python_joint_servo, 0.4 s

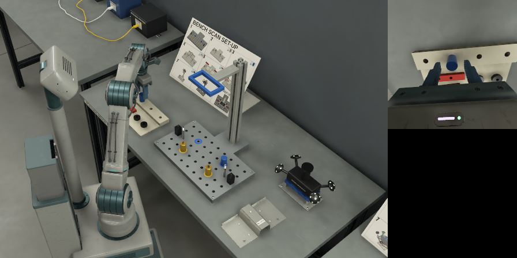R joints -65 29 3 78 -2 73 47, 277 522 66, 0 0 -100, 37 -93 0, 50. Torso joints 271. Base. Camera 4 -1141 1504, 21 68 -70, 96 -28 2
arm.servo_j([-1.137, 0.511, 0.060, 1.354, -0.031, 1.276, 0.816])
arm.gripper.move(0.050)
torso.move(0.271)
base.move(0.000, 0.000, 0.000)

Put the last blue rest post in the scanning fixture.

arm.servo_j([-1.135, 0.529, 0.061, 1.406, -0.033, 1.205, 0.817])
